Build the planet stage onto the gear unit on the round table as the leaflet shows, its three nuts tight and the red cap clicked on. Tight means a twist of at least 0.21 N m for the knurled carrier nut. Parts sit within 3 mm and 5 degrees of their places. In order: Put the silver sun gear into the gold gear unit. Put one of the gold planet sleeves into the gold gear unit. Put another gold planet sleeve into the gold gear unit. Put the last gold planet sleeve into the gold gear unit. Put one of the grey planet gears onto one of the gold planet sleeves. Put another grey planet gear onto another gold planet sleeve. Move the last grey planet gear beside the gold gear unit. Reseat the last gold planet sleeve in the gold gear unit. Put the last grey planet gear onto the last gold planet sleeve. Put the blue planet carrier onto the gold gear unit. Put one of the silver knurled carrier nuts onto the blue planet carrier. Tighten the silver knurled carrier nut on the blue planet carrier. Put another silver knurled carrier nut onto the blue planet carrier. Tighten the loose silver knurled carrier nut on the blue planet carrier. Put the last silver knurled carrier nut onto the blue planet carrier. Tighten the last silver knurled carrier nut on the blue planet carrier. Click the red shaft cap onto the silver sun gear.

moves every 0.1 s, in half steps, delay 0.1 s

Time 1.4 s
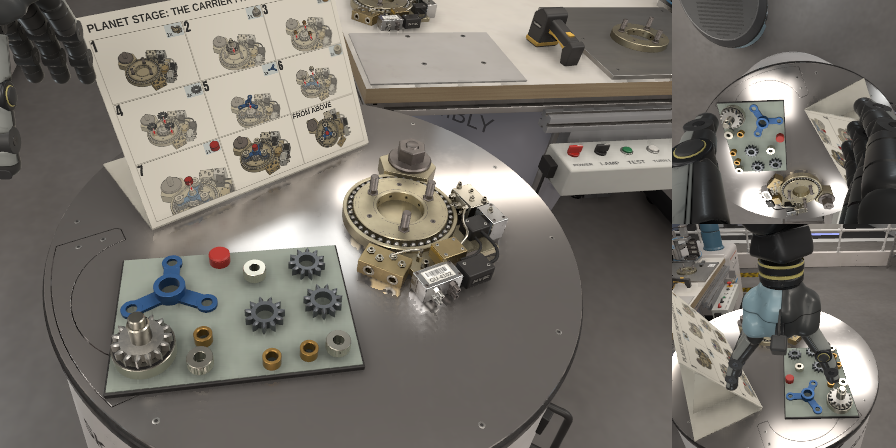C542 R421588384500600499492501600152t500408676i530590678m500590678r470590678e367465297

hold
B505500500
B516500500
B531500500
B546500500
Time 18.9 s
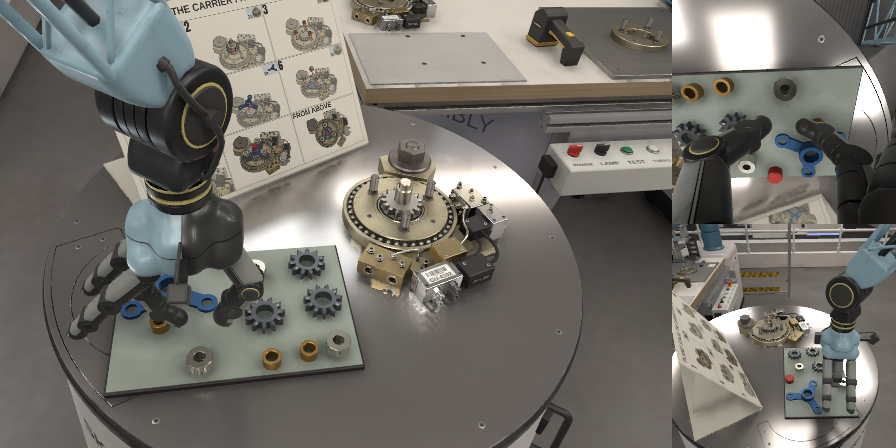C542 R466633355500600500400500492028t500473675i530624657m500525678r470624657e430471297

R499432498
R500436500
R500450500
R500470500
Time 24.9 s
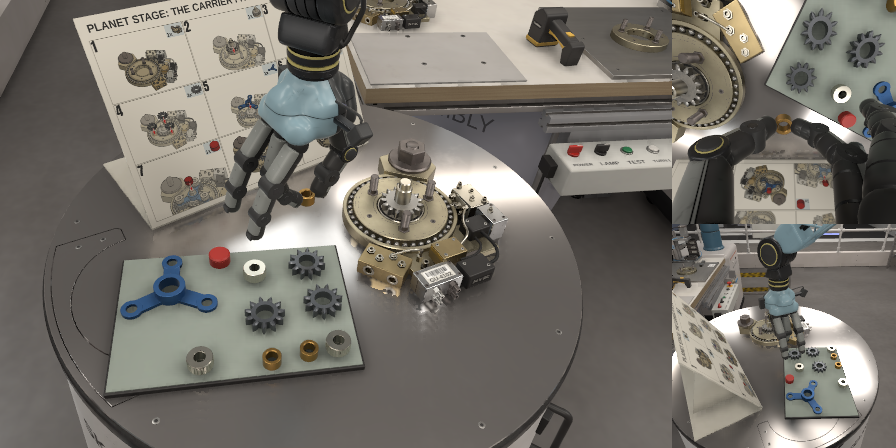C542 R497623402499600499420499440015t500479675i530595676m500518677r470595676e453489313

R593506592502478499500
R592510590502478499500
R572520575502482496500
R549528551502488496500
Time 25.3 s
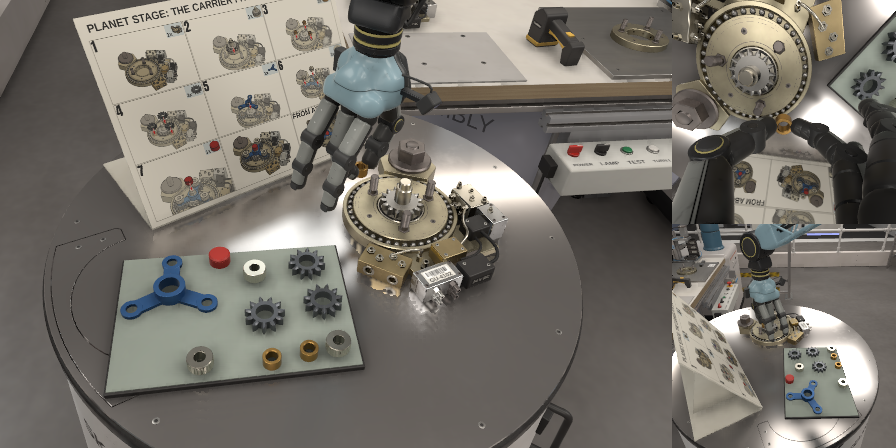C542 R516625421498600499431498428015t500479675i530595676m500518677r470595676e466507325

R524524525
R508512509502498499500
hold
hold
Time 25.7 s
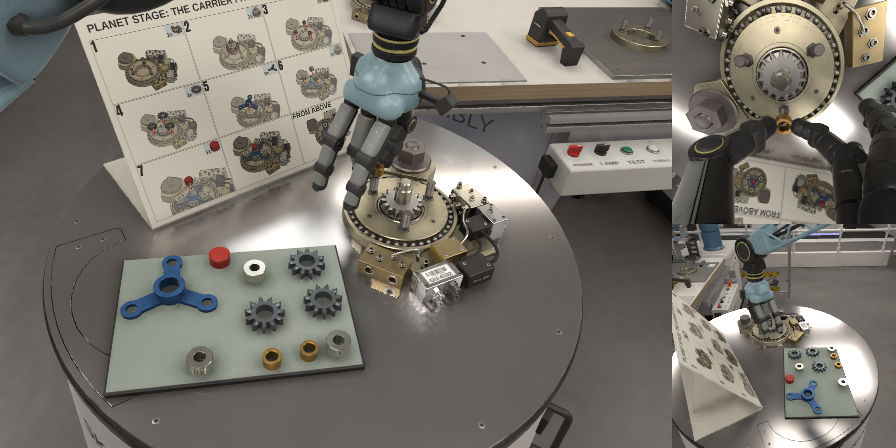C542 R521629426499600499434499425015t500479675i530595676m500518677r470595676e470517331

R500498500502500499500
hold
R500500500
R499502498
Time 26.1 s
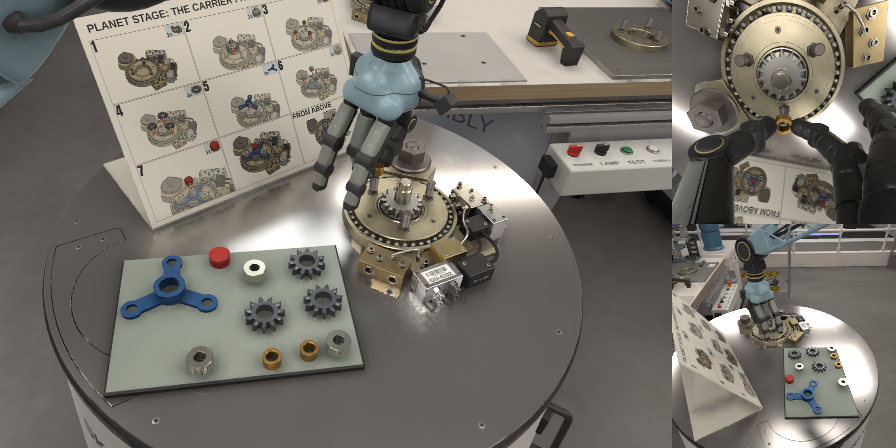C542 R521629426500600500434500425015t500479675i530595676m500518677r470595676e470516330

hold
R499504498
R499506498
R500508500
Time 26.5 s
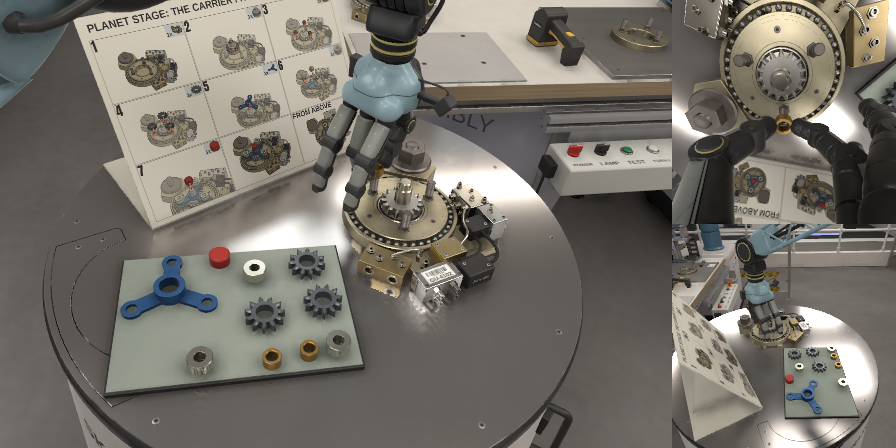C542 R520630425500600500434500425015t500479675i530595676m500518677r470595676e470516330

hold
R500504500
R499504498
R499508498
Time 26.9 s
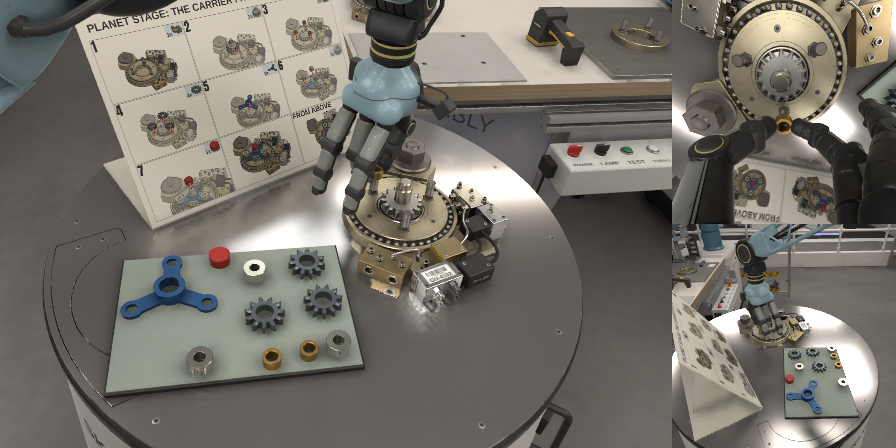C542 R520631426500600500434500425015t500479675i530595676m500518677r470595676e470517330

R502510499
R500510500
R500510500
R500510500
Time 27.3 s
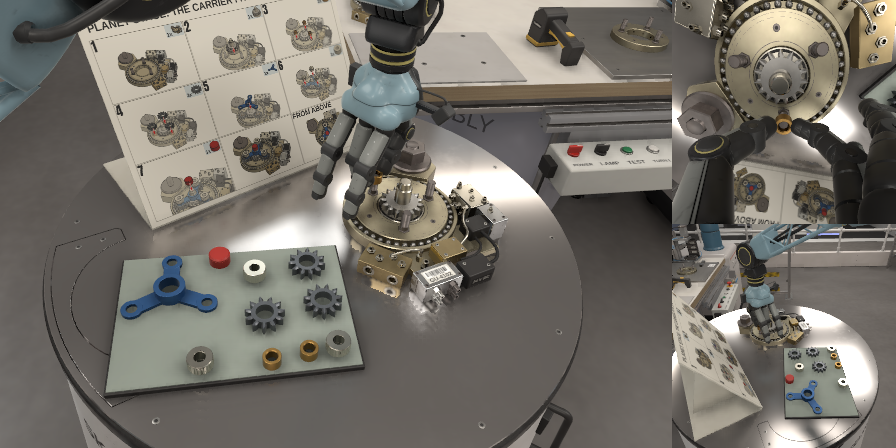C542 R520633425500600500434500425015t500479675i530595676m500518677r470595676e471518331

R500510500
R500510500
R500510500
R499510498
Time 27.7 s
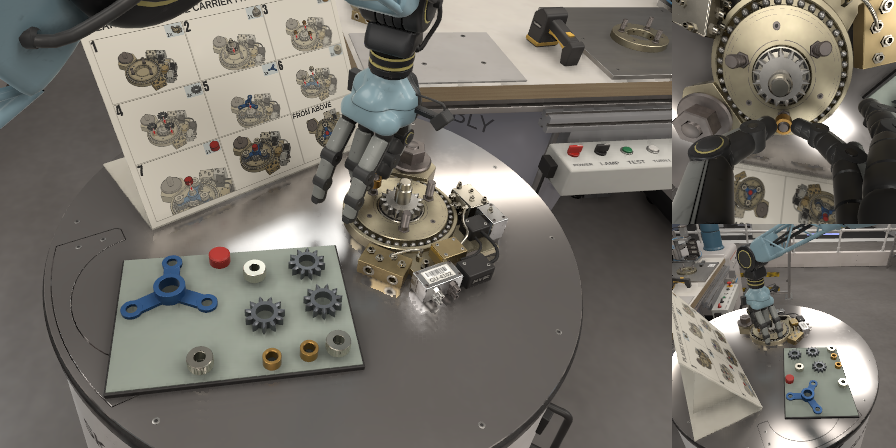C542 R520635426500600500434500425015t500479675i530595676m500518677r470595676e471519331

R499510498
R500510500
R500510500
R500510500
